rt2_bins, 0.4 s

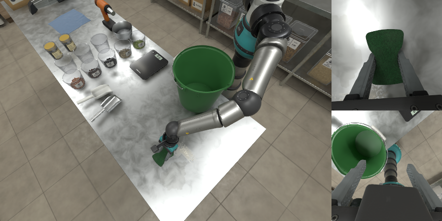R 333 66 1402, 0 0 -100, 0 -100 0, 80. L 433 553 903, 23 24 -94, 71 -70 0, 40. Camera 372 720 1722, 7 -45 -89, -100 -5 -5

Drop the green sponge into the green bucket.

0 128 128 128 128 128 128 0 149 155 126 128 127 130 135
